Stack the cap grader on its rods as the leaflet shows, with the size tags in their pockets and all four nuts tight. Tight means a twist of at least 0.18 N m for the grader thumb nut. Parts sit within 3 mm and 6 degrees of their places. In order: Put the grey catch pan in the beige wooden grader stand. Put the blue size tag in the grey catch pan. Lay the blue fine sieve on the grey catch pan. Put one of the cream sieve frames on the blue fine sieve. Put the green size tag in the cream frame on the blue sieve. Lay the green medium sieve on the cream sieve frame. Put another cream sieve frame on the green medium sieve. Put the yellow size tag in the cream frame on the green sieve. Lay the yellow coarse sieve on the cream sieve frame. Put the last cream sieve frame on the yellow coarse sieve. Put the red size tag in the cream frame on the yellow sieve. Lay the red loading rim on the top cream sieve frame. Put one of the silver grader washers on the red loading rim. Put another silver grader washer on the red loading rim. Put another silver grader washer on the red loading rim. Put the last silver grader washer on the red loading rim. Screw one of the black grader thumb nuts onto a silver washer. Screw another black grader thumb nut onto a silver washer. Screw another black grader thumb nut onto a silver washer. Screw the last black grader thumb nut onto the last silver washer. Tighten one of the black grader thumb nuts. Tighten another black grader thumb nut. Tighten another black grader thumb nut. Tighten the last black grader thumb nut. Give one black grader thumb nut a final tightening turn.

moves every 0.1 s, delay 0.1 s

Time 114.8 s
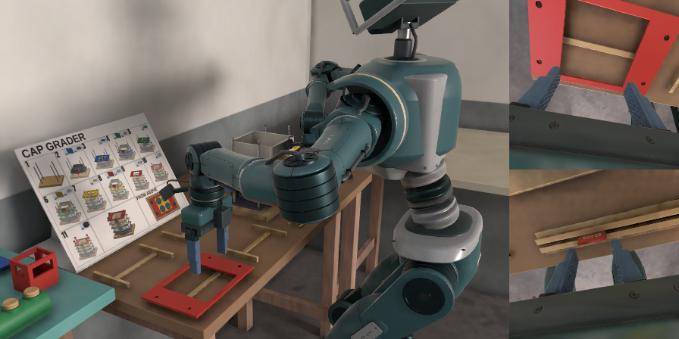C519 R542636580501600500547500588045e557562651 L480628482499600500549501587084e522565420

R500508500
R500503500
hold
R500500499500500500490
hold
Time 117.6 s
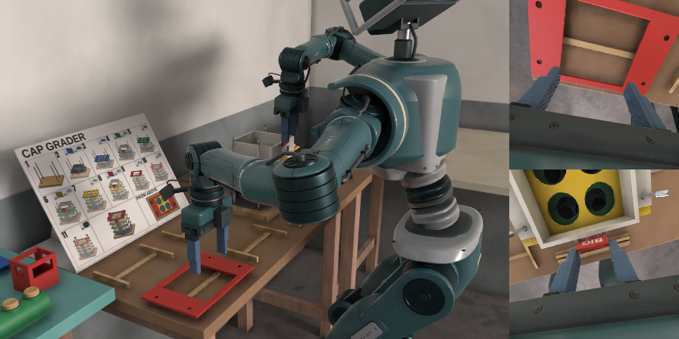C519 R527595596498599517548486586039e564536652 L480628482499600500549501587084e522565420

R497503502499501498500
R498504501
R499505500
R500505500
R500504500
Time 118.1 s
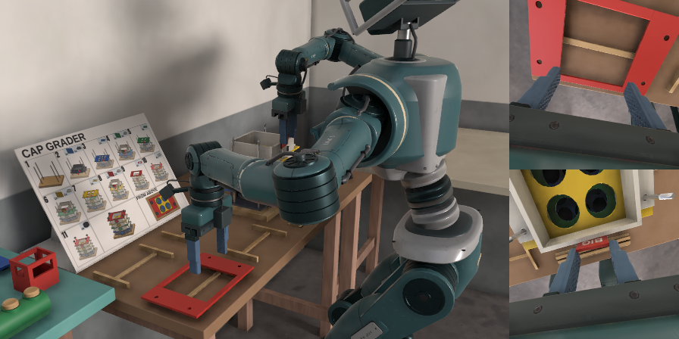C519 R526597596500599516549486586039e563538652 L480628482499600500549501587084e522565420

R499502499499500500500
R499502497498499501500
R500502498495499503500
R501503500492499504500
R501504502492499504500
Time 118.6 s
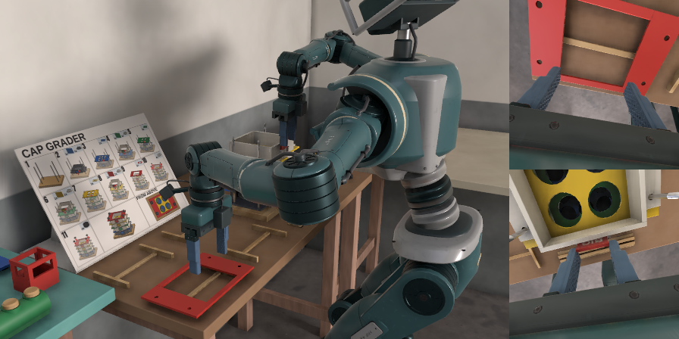C519 R526598596497599511548492587039e564539653 L479628482499600500549500587084e522565420

R501505502493500502500
R501505501495500498500
R500505501496500496500
R499505501497500495500
R499505501497500495500
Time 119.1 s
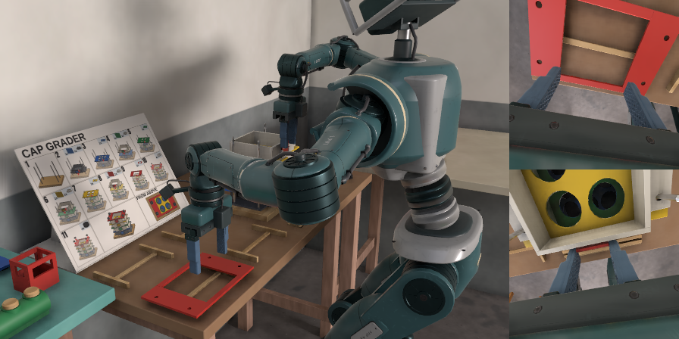C519 R526600596498600501548500588039e569543657 L480628482499600500549501587084e522565420

hold
hold
hold
R500500500500500500515
R500500500500500500508
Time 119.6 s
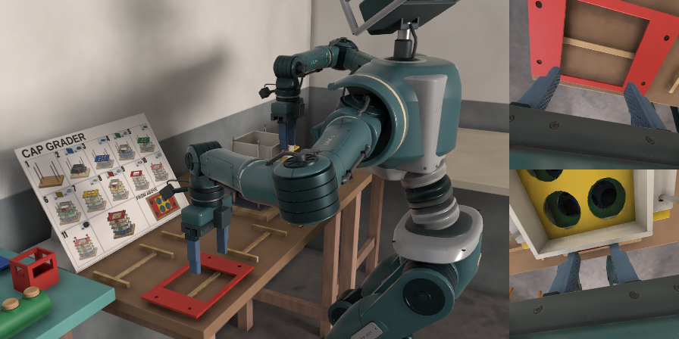C519 R526601596502600499548500588039e569545657 L480628482499600500549501587084e522565420

hold
hold
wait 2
R511496501 L501515501
R523492504500501500500 L501529502
R532496517500502500500 L501531502
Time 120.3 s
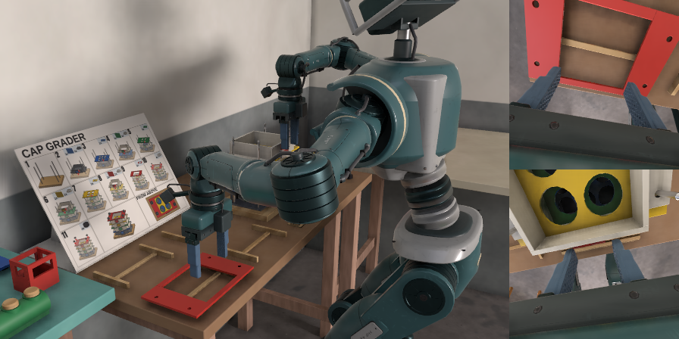C519 R530600597502600499548500588047e572544659 L480634483499600500549501587084e520564420

R537503532500503500500e551503521 L500525501
R538508542500504500500 L501520501e492495502
R536508544500504500500 L501516500500500500515e493495503
R532509546501503499500 L500509500e496497501
R528509549501503500500 Le499499500
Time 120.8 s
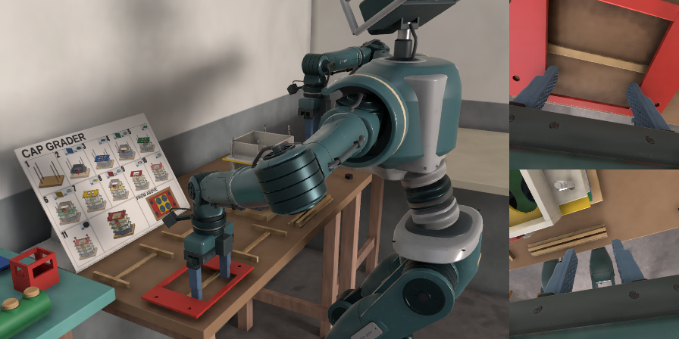C519 R548603618501600499553500585047e603549668 L480644483500600500549501587096e516562422

R526509551501504500500
R524508552501504500500
R521508553501503500500
R519508552501503500500
R514507543501503500500
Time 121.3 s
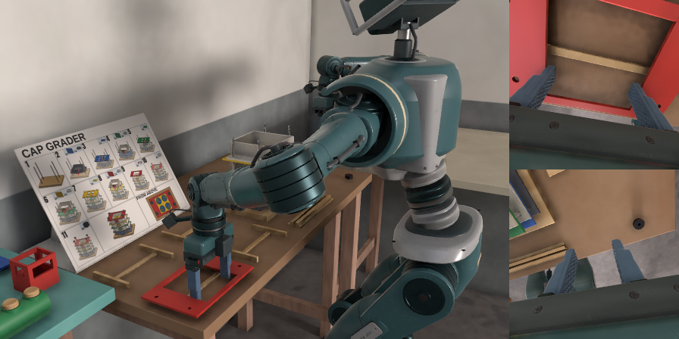C519 R560607642500600499558501582047e628556666 L480644483500600500549501587096e516562422

R509504532
R504502517500501500500
hold
hold
hold
